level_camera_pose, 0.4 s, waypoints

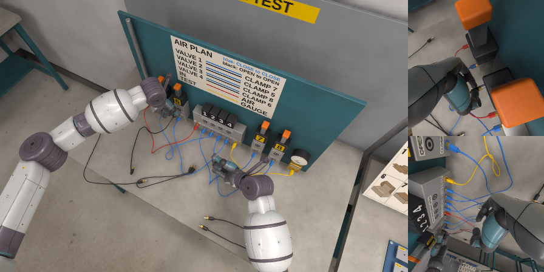R 2 974 413, -76 3 64, 2 100 -2, 8, tips 24 38 133, 26 79 136, 9 54 93. L -165 1022 653, 58 81 -8, 74 -57 -36, 0, tips 24 -43 133, 27 -70 136, 9 -56 78. Base. Camera 1949, -3 88 47, 100 3 0
R501743353424503564502600498008t500500500i500500500m500500500 L459755413558581492574443464000t500500500i500500500m500500500 B500500500

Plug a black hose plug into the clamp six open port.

R500744353423503564503600498009t500499500m500500499 L459755414558581492574443464000t501495498i501505497
